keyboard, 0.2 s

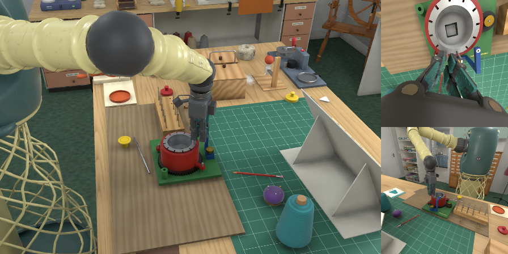R 33 759 1013, 0 100 -1, 29 1 96, 10. Base. Camera 919, 0 58 81, 100 0 0

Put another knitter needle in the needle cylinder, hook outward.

> r11
